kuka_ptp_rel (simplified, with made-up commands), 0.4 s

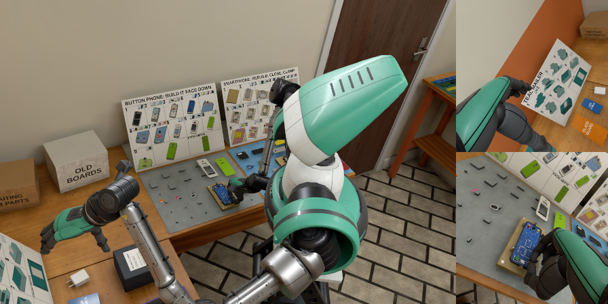R joints 42 79 -115 131 -6 -81 153, 189 -345 846, 9 3 -100, 51 -86 2, 0, tips 18 37 107, 19 53 108, 7 45 63, -10 43 56, -22 42 50. L joints 63 41 -23 99 48 -106 25, 530 276 1293, 0 0 -100, -100 0 0, 96, tips 15 12 123, 21 -106 124, 4 -106 125, -13 -107 122, -28 -104 102. Torso joints 406. Base. Camera 237 854 2098, 0 -76 -64, -99 -9 11

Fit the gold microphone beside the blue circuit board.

R: PTP_REL {A1 -0.36, A2 -0.65, A3 -0.07, A4 -0.83, A5 -0.18, A6 0.17, A7 0.48}
L: PTP_REL {A1 0.03, A2 -0.03, A3 -0.04, A4 -0.06, A5 -0.03, A6 0.02, A7 -0.01}
